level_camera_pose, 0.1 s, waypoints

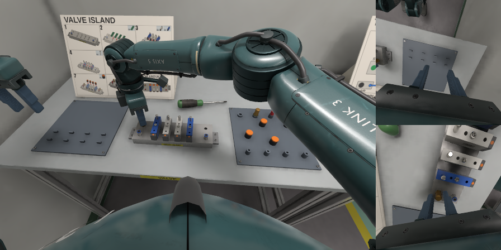R -151 377 366, 0 100 0, 39 0 -92, 24. L -409 272 307, 0 100 1, -100 0 7, 45. Base. Head 0 48. Camera 427, 0 74 67, 100 0 0
R462594341500600500539500408024 L398568327500600501400500507045 B500500500 E500500

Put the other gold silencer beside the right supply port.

R471582343500600500580500440027 E498499
